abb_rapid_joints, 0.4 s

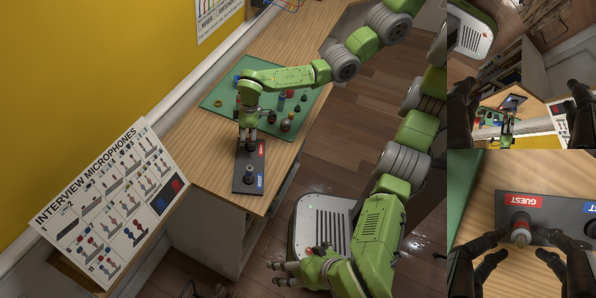R joints -28 16 19 59 142 115 67, 505 24 74, 0 -1 -100, -21 98 0, 42, tips 18 -29 146, 18 29 147, -18 29 147, -18 -29 147. L joints 69 -7 58 50 134 162 -101, 304 503 181, 26 -43 -87, 85 52 0, 126, tips 18 74 147, 18 -74 147, -18 -74 147, -18 74 147. Torso joints 835. Base. Camera 435 830 946, 12 -64 -76, -98 -20 0
T_ROB_R: MoveAbsJ [-27.6,15.7,19.0,59.2,141.6,115.1,67.3], vmax, fine, tool0;
T_ROB_R: g_MoveTo 41.9;
T_ROB_R: Set_thumb [18.0,-28.9,146.4];
T_ROB_R: Set_index [18.4,29.0,146.7];
T_ROB_R: Set_middle [-18.4,28.9,146.6];
T_ROB_R: Set_ring [-18.4,-29.1,146.9];
T_ROB_L: MoveAbsJ [69.2,-7.1,58.2,50.0,134.2,162.2,-101.1], vmax, fine, tool0;
T_ROB_L: g_MoveTo 126.1;
T_ROB_L: Set_thumb [18.4,74.0,146.6];
T_ROB_L: Set_index [18.4,-74.1,146.5];
T_ROB_L: Set_middle [-18.4,-74.1,146.5];
T_ROB_L: Set_ring [-18.4,74.1,146.5];
Set_torso [835.0];
Set_base [0.0,0.0,0.0];

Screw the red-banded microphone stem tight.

T_ROB_R: MoveAbsJ [-29.3,13.8,22.6,57.1,142.0,114.6,24.6], vmax, fine, tool0;
T_ROB_R: g_MoveTo 41.8;
T_ROB_R: Set_thumb [18.1,-28.8,146.4];
T_ROB_R: Set_index [18.4,28.9,147.1];
T_ROB_R: Set_middle [-18.4,28.1,146.6];
T_ROB_R: Set_ring [-18.4,-29.1,146.8];
Set_base [0.1,0.1,0.0];
